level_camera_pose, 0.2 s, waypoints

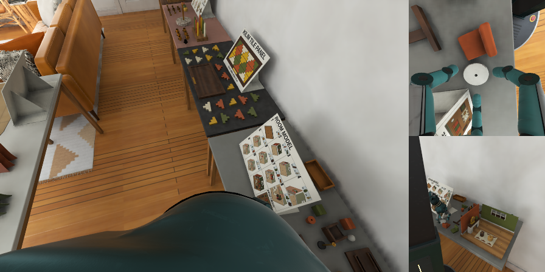R 255 887 92, 0 100 0, -87 0 50, 72, tips 0 -49 153, 36 21 150, -36 21 149. Base. Camera 922, 0 83 55, 100 0 0
R564722273500600500413500550072t500500500i500500500m500500500 B500500500

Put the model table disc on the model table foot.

R564722273500600500413500550065t500501499i497498498m503498498
